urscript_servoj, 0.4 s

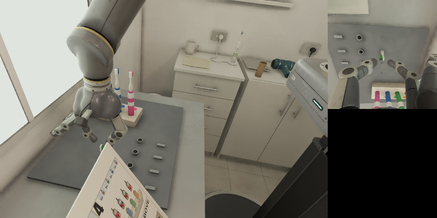R joints -14 51 -7 95 0 36 -7, 643 91 120, 5 0 -100, 100 0 5, 26, tips 0 -26 176, 30 123 159, 0 24 178, -30 123 159. Torso joints 905. Base. Camera 429 451 523, 9 -81 -58, -98 -18 10
servoj([-0.2469, 0.8965, -0.1182, 1.6652, 0.0050, 0.6238, -0.1214])
rq_move(211)
set_thumb([0.000, -0.026, 0.176])
set_index([0.030, 0.123, 0.159])
set_middle([0.000, 0.024, 0.178])
set_ring([-0.030, 0.123, 0.159])
set_torso([0.905])
set_base([0.000, 0.000, 0.0000])

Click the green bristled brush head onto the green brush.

servoj([-0.2379, 0.9467, -0.1093, 1.6475, 0.0185, 0.5849, -0.1159])
rq_move(210)
set_index([0.030, 0.125, 0.157])
set_ring([-0.030, 0.125, 0.157])
set_base([0.000, 0.000, 0.0004])
